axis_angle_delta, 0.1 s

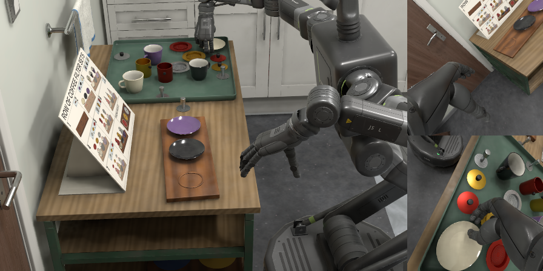R 372 -700 32, -10 -36 -93, 24 89 -38, 18, tips 15 30 124, 24 64 125, 7 64 125, -10 40 66, -21 39 60. L 353 417 244, 0 0 -100, -94 34 0, 96, tips 15 12 123, 21 -106 124, 4 -106 125, -13 -107 122, -28 -104 102. Base. Camera 606 1528 1099, -7 -83 -56, -99 10 -2

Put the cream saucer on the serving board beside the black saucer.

right position: -0.1 -0.3 -0.6; rotation: -0.05 -0.99 0.11 0.1; gripper: 1.8; thumb: 0.0 -0.1 0.0; index: 0.0 0.0 0.0; middle: 0.0 0.0 0.0; ring: 0.0 0.1 0.0; little: -0.1 0.0 0.0
left position: 0.0 0.0 0.0; rotation: -0.96 0.26 0.11 0.1
base: 0.0 0.0 0.0
